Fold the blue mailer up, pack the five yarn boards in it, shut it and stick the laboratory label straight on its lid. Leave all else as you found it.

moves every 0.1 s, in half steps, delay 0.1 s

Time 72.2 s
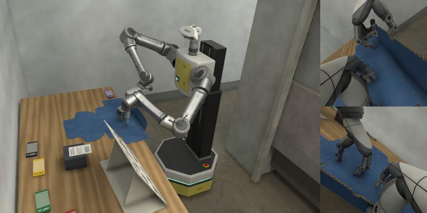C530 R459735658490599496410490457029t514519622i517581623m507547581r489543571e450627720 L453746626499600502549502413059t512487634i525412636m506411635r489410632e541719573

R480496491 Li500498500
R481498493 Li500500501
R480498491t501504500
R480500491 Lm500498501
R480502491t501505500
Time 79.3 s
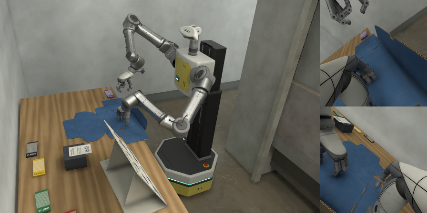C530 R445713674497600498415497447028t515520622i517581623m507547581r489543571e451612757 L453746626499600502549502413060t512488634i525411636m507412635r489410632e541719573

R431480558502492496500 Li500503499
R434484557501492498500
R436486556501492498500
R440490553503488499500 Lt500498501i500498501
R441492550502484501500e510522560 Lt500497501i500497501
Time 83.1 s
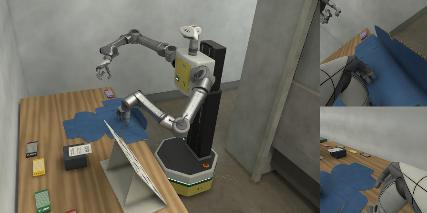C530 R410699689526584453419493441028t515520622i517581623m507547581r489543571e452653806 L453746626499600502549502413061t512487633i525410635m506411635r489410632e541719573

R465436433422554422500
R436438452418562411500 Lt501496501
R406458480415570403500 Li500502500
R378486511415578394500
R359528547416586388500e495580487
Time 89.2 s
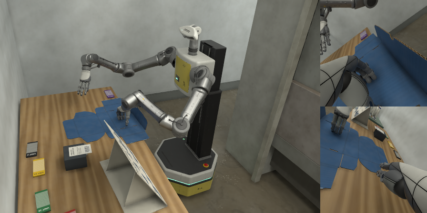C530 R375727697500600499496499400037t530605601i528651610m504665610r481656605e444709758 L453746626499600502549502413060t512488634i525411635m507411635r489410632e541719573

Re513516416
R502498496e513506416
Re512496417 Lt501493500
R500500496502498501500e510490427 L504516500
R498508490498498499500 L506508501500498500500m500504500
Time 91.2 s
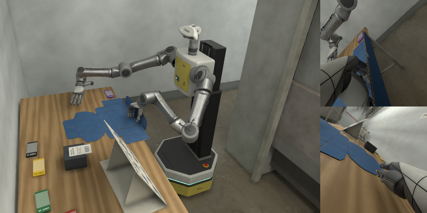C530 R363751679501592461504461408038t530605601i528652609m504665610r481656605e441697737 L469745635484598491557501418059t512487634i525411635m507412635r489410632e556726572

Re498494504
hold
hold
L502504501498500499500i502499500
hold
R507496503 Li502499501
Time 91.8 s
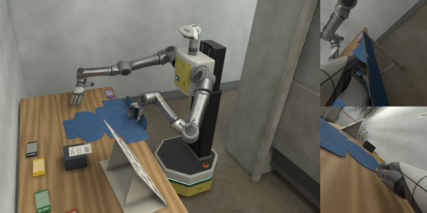C530 R362753681500591459502459409038t530605601i529652609m504665610r481656605e440695740 L469745635483598491557502418059t512487634i524412635m507412635r489410632e557727572

hold
hold
hold
R508496502 Li501498500
L504508502
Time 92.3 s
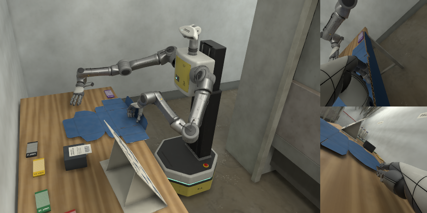C530 R362753681500591459502459409038t530605601i529652609m504665610r481656605e440695740 L469745635483598491557502418059t512487634i525412636m507412635r489410632e557727572

L504510502
hold
L501508503
L501508503
L502508501
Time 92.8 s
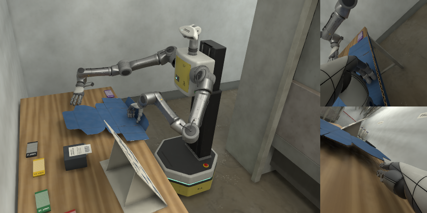C530 R362753681500591459502459409038t530605601i529652609m504665610r481656605e440696740 L470746635483598491557502418059t512487634i525412635m507412635r489410632e557727573

L502510501m500499500
Li501497500
hold
Lm500498501
hold
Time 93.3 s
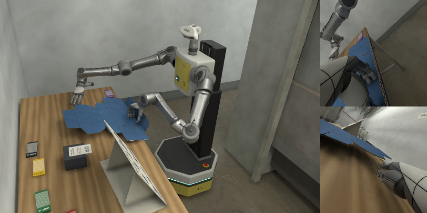C530 R362753681500591459502459409038t530605601i529652609m504665610r481656605e440696740 L470746635483598491557503418059t512487634i525412635m506412635r489410632e557727573

L502510501
hold
Lm500497501
Li502496500
Li502496501
L502508501m500497502
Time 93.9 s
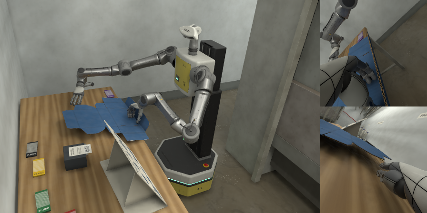C530 R362753681500591459502459409038t530605601i529652609m504665610r481656605e440696740 L470747635483598491557503418059t512487634i525412635m506412635r489410632e557727573

hold
L502510501
Li501496500m500496501
hold
hold
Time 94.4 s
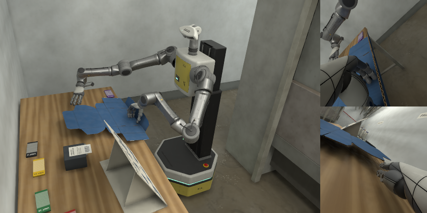C530 R362753681500591459502459409038t530605601i529652609m504665610r481656605e440696740 L470746635483598491557503418059t512487634i525411636m506412636r489410632e558727573

R510500507 Lm501496501
R524504511498500499500 Li500496500
R535512514498498499500 Lm501496501
R538516509
R534516503496498498500 L500508500
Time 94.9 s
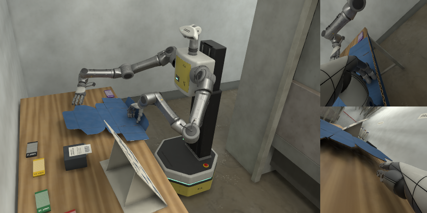C530 R366754683501591459502459409038t530605601i529652609m504665610r481656605e444708749 L470746635483598491557503418059t512487634i525411635m506412635r489410632e558727573

R529512498496498498500 Lm501495501
R521506492 L500510500i500497500
R513504486498498499500
R507502475
R507500466
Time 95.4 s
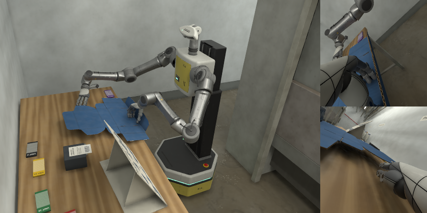C530 R372757681502591458503458409038t530605601i529652609m504665610r481656605e448717753 L470746635483598491557503418060t512487634i525411635m507411635r489410632e557727572

R508500460 Li499497500
R506500459 Lm500495501
R505500460
R504498467
R504496478
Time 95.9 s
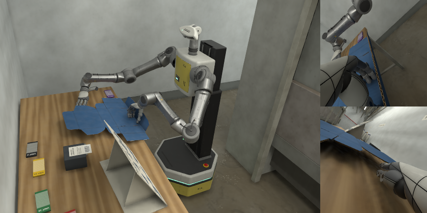C530 R373757671502591458503458410038t530605601i529652609m504665610r481656605e447715746 L470746635483598491557503418060t512487634i525411635m506411635r489410632e557727572

R504494486e495494496
R504488495e496496503 Li500498501
R503484499
R502486501
hold
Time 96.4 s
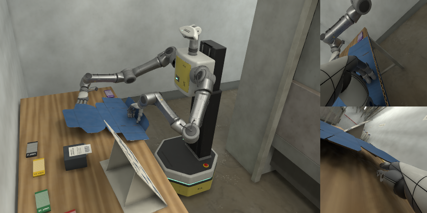C530 R373756668502591458503458409038t530605601i529652609m504665610r481656605e447715745 L470746635483598491557503418060t512487634i525411636m506411635r489410632e557727572

Li500498500
R502500501
hold
Li500499500
hold
Lm500495502
Li500499499
hold
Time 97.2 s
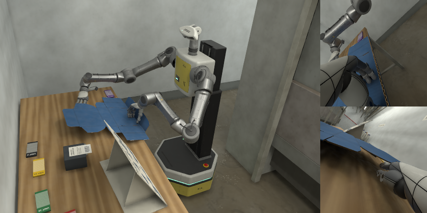C530 R373755668502591458503458410038t530605601i529652609m504665610r481656605e447715745 L470746635483598491557503418060t512487634i525411636m506411635r489410632e557727572

R500498500m501500499
hold
R500498500m501501499
Rm500499501 Li500501500
Rm500499501
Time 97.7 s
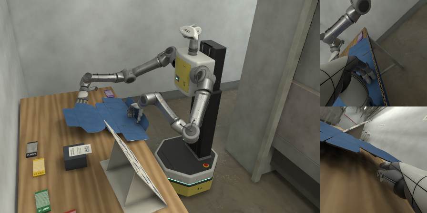C530 R373755668502591458503458410038t530605601i529652609m505665610r481656605e447715745 L470746635483598491557503418060t512487634i525410635m506412635r489410632e557727572

Rm499500500 Li500501501m501494503
Rm499500500 L500492500499500497500i500502501
Rm500501500 L498482499499498497500
L491478496497498501500i500501500
Rm500502499 L486480493494502508500m499503498
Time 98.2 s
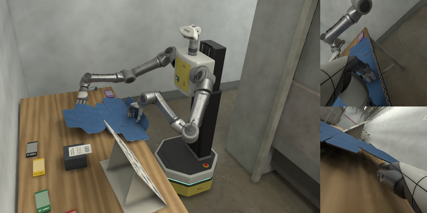C530 R373755667502591458503458410037t530605601i529652609m504665611r481656605e447714745 L469745635483598491557502418062t512487634i525412636m507406638r489410632e556726572

Rm500502498 L481484489492504516500i500499500m499505498
R504498502m500499501 L477490487493504519500
Rm500499500 L474494485492504521500m500502499
Rm500497502 L474498485492504521500
Rm500501498 L481500489492504521500
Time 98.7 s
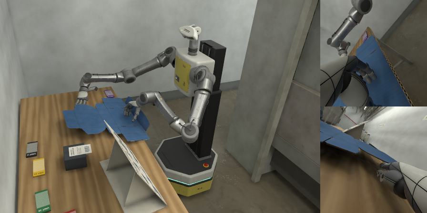C530 R373755668502591458503458409037t530605601i529652609m505665612r481656605e447715745 L463742632470595486554505416060t512487634i525411636m506411636r489410632e556726572

L487500494492506523500
Rm500502498 L495502497492506523500
L500506500492504523500
Rm500501499 L503508499492504521500
Rm500501499 L502510501493504519500
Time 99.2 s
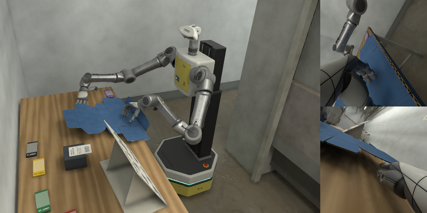C530 R373755668502591458503458410038t530605601i529652609m505665610r481656605e447715745 L459743630451585481549509413060t512487634i525411636m507411635r489410632e561730573

L502510501493504514500
L502508501494502513500
hold
L504502502498500504500
hold
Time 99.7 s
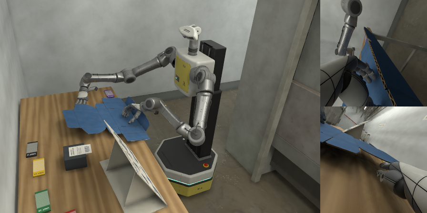C530 R373755668502591458503458409038t530605601i529652609m505666609r481656605e447715745 L458744629442578479546511412060t512487634i525411636m507411635r489410632e567734575

L502500501
hold
Rm500500501 L502504501
L502512501
Rm501500500 L502516501
Rm500501498 L502518501i501500499
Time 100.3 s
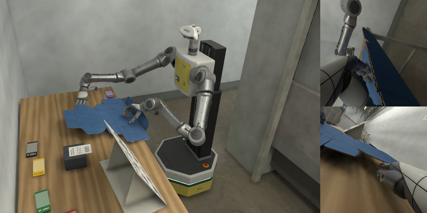C530 R373755668502591458503458409038t530605601i529652609m505666610r481656605e447714745 L458745629441578479546511412060t512487634i525411636m507411635r489410632e568735576

Ri500504494 L502518501
Ri500505493m500502498 L502518501t500499500
Ri500505493m500502497 L503518499
Ri500505492 L503520499i502500501
Ri500505492 L503522499t500498501
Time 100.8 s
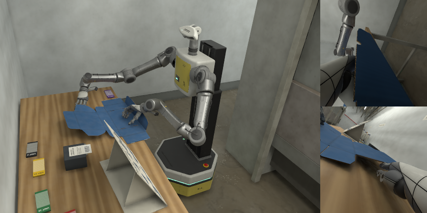C530 R373755668502591458503458409038t530605601i528652609m505665611r481656605e447714745 L458746629440577478546510412061t512488634i524411635m507411635r489410632e568736577

Ri501504492
Ri501504492 L501522498
Ri500500496 Lt500498500i503500500
Ri500505493m500500501 L501520498t500497500
Ri500503497 L501518498
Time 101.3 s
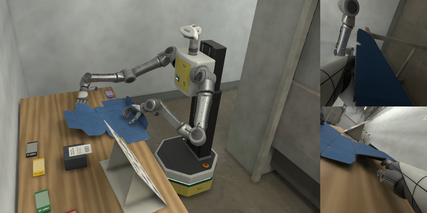C530 R373755668502591458503458409040t530605601i529655603m505666609r481656605e447714745 L458746630440577478546510412060t512488634i524412635m507411635r489410632e568736577

Li504500501
Rm500501499
Ri500501499m500502498
Ri501501499 L501516498
Ri501501500 Lt501497500
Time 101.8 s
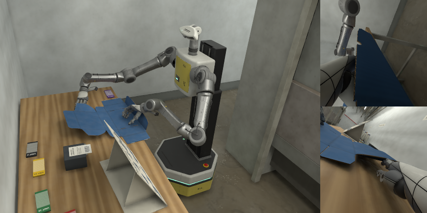C530 R373755668502591458503458410041t530605601i529656602m505667609r481656605e447714745 L458746629440577478546511412060t512488634i524412636m507411635r489410632e569736577

hold
Ri501500500 Li504500500
hold
Ri501500500 Lt501496499
R503496499i501500500
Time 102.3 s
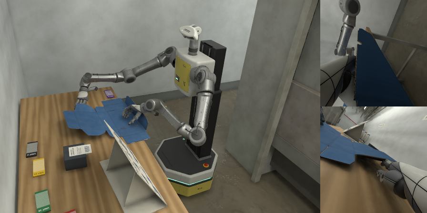C530 R373755668502591458503458410040t530605601i529655604m505667610r481656605e447714745 L458746629440577478546511412060t512487634i525411635m507411635r489410632e569736577

R504494497497496501500 Lt501496500
R504490495495494502500i501500500 L502518501
R507486494493494501500i501500500
R508486493494492499500i501500500
R509486491494492499500i502501500
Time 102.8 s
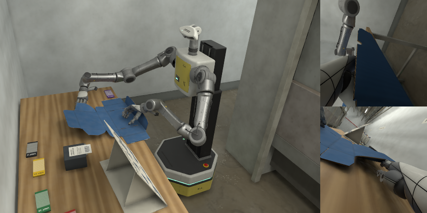C530 R373753667503589455506455411039t530605601i528653606m505667610r481656605e446713744 L458746629440577478546511412060t512488634i525411635m507411635r489410632e569736577

R509484491491492500500
R511484492491492500500i503503497
R512484493491492500500i503504496 Lt501495500
R517482492492492498500 Li504500501
R516482494492492498500i503504496
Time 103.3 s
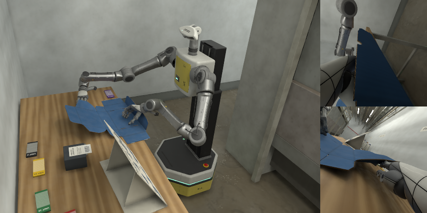C530 R375750665507586449511448415039t530605601i528652608m505667610r481656605e445710741 L458746629440577478546511412060t512488634i525411635m507411635r489410632e569736577

R518482495494492499500i504505494
R517482497496490500500
R517482497496490500500i503500499
R515484496496492500500i503501497 Lt501494500i504500500
R512488497498494499500i503503495
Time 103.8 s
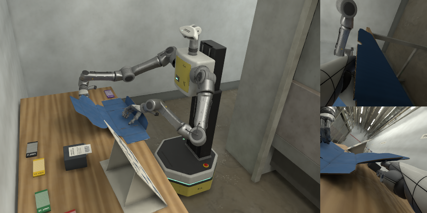C530 R379746663512582445517443419040t530605601i529655605m505667610r481656605e445710741 L458746629440577479546512412060t512488634i525412636m507411635r489410632e569736577

R509492500498496499500 Li504500500
R504494500i502503497
Ri502503497
hold
hold
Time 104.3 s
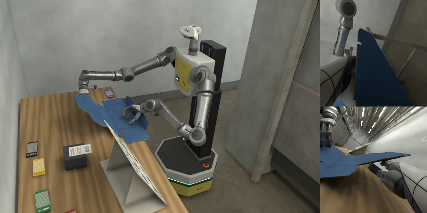C530 R380744663514582444519442421040t530605601i530656604m505667610r481656605e445709741 L458746629440577479546511412060t512487634i525411636m507411635r489410632e569736577

Ri501502497
Ri501502498
hold
Ri500501498
Ri500500499
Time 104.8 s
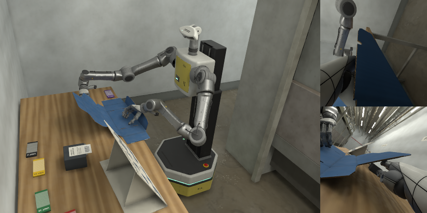C530 R380744663514582444519442420041t530605601i530656603m505667610r481656605e445709741 L458746629440577479546511412060t512487634i525411636m507411635r489410632e569736577

Ri501501498
Ri501502497
R504496500
R508494502500496500500i501502498 Li504501500
R513490501502494501500i501501499
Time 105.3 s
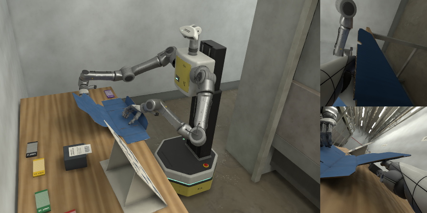C530 R380744663514582444519442420040t530605601i529655604m505667610r481656605e445709741 L458746629440577479546511412060t512487634i525411635m507411635r489410632e569736577

R519484502501490503500
R525482503501488503500i502501499 Lt501494500
R525482503504486502500
R525484503504486502500
R523484502504488502500i503501499
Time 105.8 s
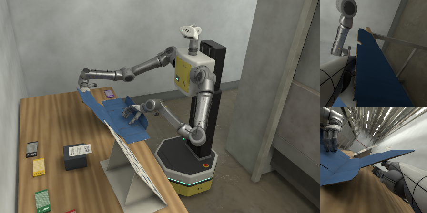C530 R384741663517583447526444421040t530605601i527656604m505667610r481656605e445710742 L458746629440577478546511412060t512487634i525411635m507411635r489410632e569736577

R523484502505488503500i504501499
R523486502505486503500
R524488505505486503500i504500500
R525488507505488503500
R529490509506488505500i504499500
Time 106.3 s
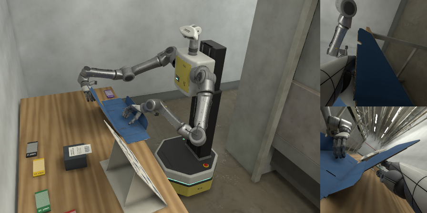C530 R389738664521585452534448422041t530605601i528656603m505667610r481656605e445710742 L458746629440577478546511412060t512487634i525411635m507411635r489410632e569736577

R531492510506488505500
R531494510507490503500
R527494508506490505500
R525496507505490509500
R524496509504492511500i502499501
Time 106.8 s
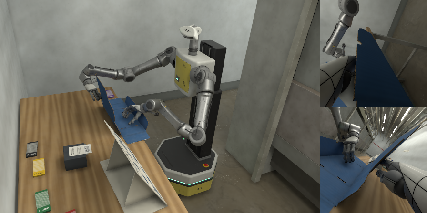C530 R397735667522589460544454422040t530605601i530656603m505667610r481656605e446713746 L458746629440577478546511412060t512487634i525411635m507411635r489410632e569736577

R523496508504492511500
R519498507504492511500 Li503502500
R517500506503492512500i501499501 Li503502501
R516500508503494512500i501499502
R516500508503496512500
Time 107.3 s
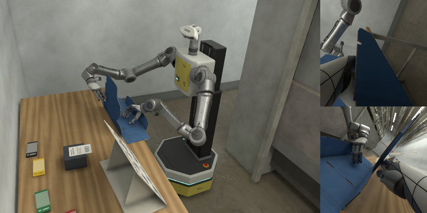C530 R402735668516592464553461424040t530605601i529656603m505667610r481656605e447716750 L458746629440577478546511412060t512487634i525411635m507411635r489410632e569736577

R516500508503498512500
R514500507502496514500i502498502 Lt501493500
R514500509502496514500
R514502509502498514500i502498502e503504521
R514502509502498514500e503506521 Li503502500
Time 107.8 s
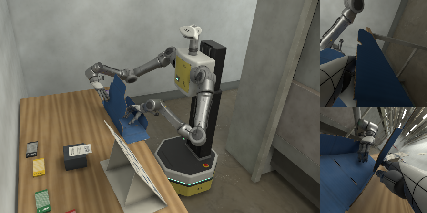C530 R405735670506594467558469425040t530605601i529656604m505667610r481656605e449719755 L458746629440577479546512412059t512487634i525411636m507411635r489410632e569736577

R513500510503500512500i502498503
R513502510503500512500
R511500510502500514500 Lt501494500
R512502508502502514500i503497503
R512502508501502512500i503497503 Li503502499
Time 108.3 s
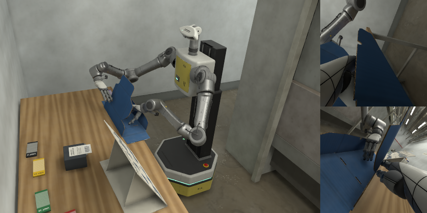C530 R408735673495595469561478424040t530605601i529656604m505667610r481656605e451722761 L458746629440577479546511412059t512487634i525411636m507411635r489410632e569736577

R508500506500500509500
R505500504501500507500i502498501
R503502504
Ri502499501 Li503502501
Ri502498502
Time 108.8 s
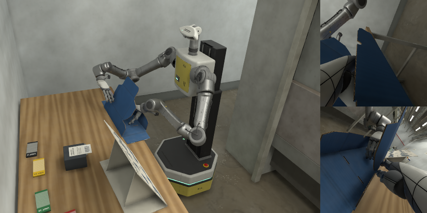C530 R410735674488595470561483422040t530605601i529654605m505667610r481656605e452724764 L458746629440577478546511412059t512487634i525411635m507411635r489410632e568736577

hold
Ri502498502
Ri502499501
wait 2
R503498504500498504500
R505498504501500507500 Li503502501
R507500508501502512500
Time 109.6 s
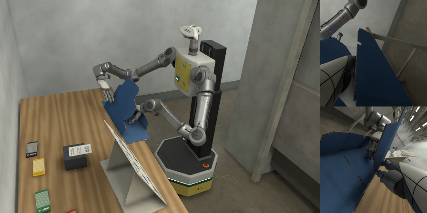C530 R410735674487594470561483423039t530605601i529654605m505667610r481656605e452724764 L458746629440577479546511412059t512487634i525411635m507411635r489410632e569736577

R509502509500502513500
R511504510502502514500 Li503502500
R511502510501502516500
R514502509502502514500i501499502
R514504509501502512500
